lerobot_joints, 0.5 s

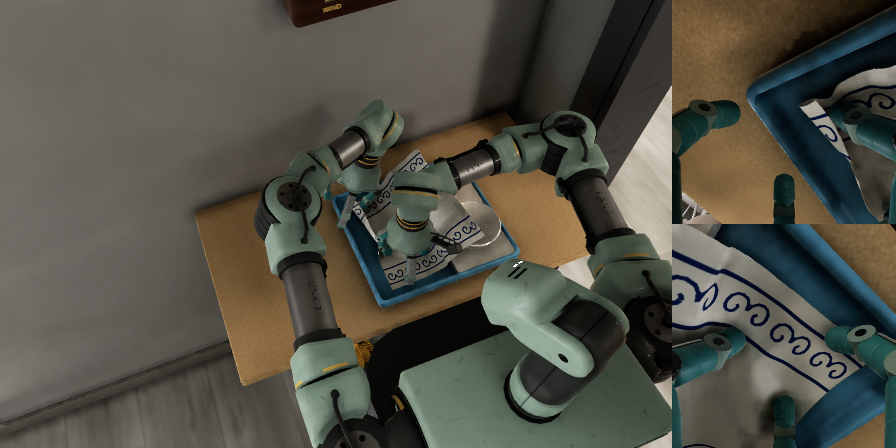R joints 88 20 -92 114 -127 107 140, 406 -33 23, 0 1 -100, -18 98 1, 67, tips 0 -40 147, 37 21 147, -36 21 147. L joints 98 0 -109 63 -122 114 -67, 568 44 38, 0 33 -95, 0 -95 -33, 74, tips 0 46 147, 39 -22 147, -39 -22 146. Torso joints 255. Base. Camera -74 246 1006, 53 -15 -84, -35 -94 -5
{"right_j1.pos": 88.3, "right_j2.pos": 20.0, "right_j3.pos": -91.7, "right_j4.pos": 114.2, "right_j5.pos": -126.6, "right_j6.pos": 107.1, "right_j7.pos": 140.1, "right_grip.pos": 47, "right_thumb_x.pos": 0.0, "right_thumb_y.pos": -40.4, "right_thumb_z.pos": 146.7, "right_index_x.pos": 36.5, "right_index_y.pos": 21.2, "right_index_z.pos": 146.7, "right_middle_x.pos": -36.0, "right_middle_y.pos": 21.4, "right_middle_z.pos": 146.6, "left_j1.pos": 97.5, "left_j2.pos": 0.1, "left_j3.pos": -109.0, "left_j4.pos": 62.9, "left_j5.pos": -121.5, "left_j6.pos": 114.3, "left_j7.pos": -67.2, "left_grip.pos": 52, "left_thumb_x.pos": 0.0, "left_thumb_y.pos": 45.8, "left_thumb_z.pos": 146.7, "left_index_x.pos": 38.6, "left_index_y.pos": -22.1, "left_index_z.pos": 147.0, "left_middle_x.pos": -38.7, "left_middle_y.pos": -22.2, "left_middle_z.pos": 146.5, "t1.pos": 255.1, "forward.pos": 0.0, "left.pos": 0.0, "turn_left.pos": 0.0}

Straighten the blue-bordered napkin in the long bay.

{"right_j1.pos": 87.9, "right_j2.pos": 19.9, "right_j3.pos": -92.1, "right_j4.pos": 114.0, "right_j5.pos": -126.7, "right_j6.pos": 106.9, "right_j7.pos": 140.0, "right_grip.pos": 51, "right_thumb_x.pos": 0.0, "right_thumb_y.pos": -42.1, "right_thumb_z.pos": 147.3, "right_index_x.pos": 39.5, "right_index_y.pos": 22.1, "right_index_z.pos": 147.8, "right_middle_x.pos": -38.8, "right_middle_y.pos": 19.9, "right_middle_z.pos": 147.6, "left_j1.pos": 97.5, "left_j2.pos": 0.3, "left_j3.pos": -109.6, "left_j4.pos": 63.0, "left_j5.pos": -121.8, "left_j6.pos": 114.4, "left_j7.pos": -67.4, "left_grip.pos": 49, "left_thumb_x.pos": 0.0, "left_thumb_y.pos": 39.9, "left_thumb_z.pos": 146.7, "left_index_x.pos": 39.0, "left_index_y.pos": -22.1, "left_index_z.pos": 147.0, "left_middle_x.pos": -39.1, "left_middle_y.pos": -22.2, "left_middle_z.pos": 146.5, "t1.pos": 254.8, "forward.pos": 0.1, "left.pos": 0.0, "turn_left.pos": 0.0}
